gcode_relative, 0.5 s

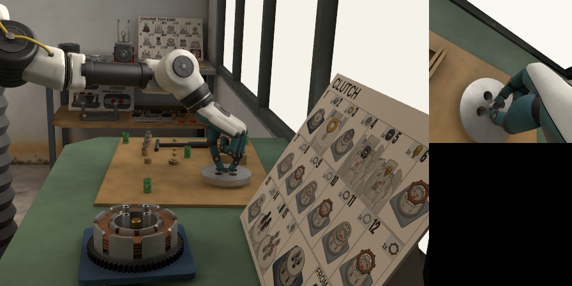R 446 -610 843, 0 0 -100, 76 -66 0, 2, tips 15 35 124, 16 59 125, 7 44 65, -10 43 58, -22 41 52. Base. Camera -173 -1388 1175, 58 77 -28, 81 -59 4

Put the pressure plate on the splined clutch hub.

G91 G1 X-0.4 Y0.0 Z36.7 A0.0 B0.0 C0.0 S0.0
M100 (thumb) 0.1 2.5 -1.0
M100 (index) 0.0 -2.2 -0.8
M100 (middle) 0.0 1.0 -1.3
M100 (ring) 0.2 0.3 -1.1
